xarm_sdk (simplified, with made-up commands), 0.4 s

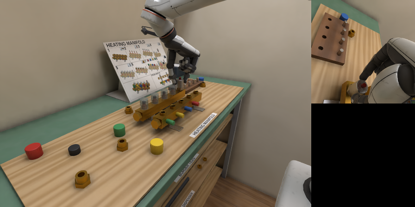R 628 -107 110, -1 0 -100, -27 -96 0, 19, tips 21 38 176, 22 94 177, 9 64 89, -14 61 80, -32 60 72. Base. Camera 209 499 321, 63 -66 -41, -73 -68 -2
arm.set_servo_cartesian([628.4, -107.1, 110.0, -180.0, 0.8, -15.8])
arm.set_gripper_position(119)
arm.move_thumb(21.0, 38.2, 176.1)
arm.move_index(21.6, 93.7, 177.4)
arm.move_middle(9.3, 63.5, 89.4)
arm.move_ring(-13.9, 60.8, 80.2)
arm.move_little(-31.6, 59.6, 72.5)
base.move(0.0, 0.0, 0.0)

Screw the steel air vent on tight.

arm.set_servo_cartesian([627.7, -106.0, 110.3, -179.8, -0.1, 27.9])
arm.set_gripper_position(134)
arm.move_thumb(21.1, 36.8, 176.1)
arm.move_index(21.6, 96.9, 177.4)
arm.move_middle(9.3, 61.4, 98.3)
arm.move_ring(-13.9, 57.4, 91.6)
arm.move_little(-30.6, 56.2, 81.9)
base.move(0.0, -0.1, 0.0)
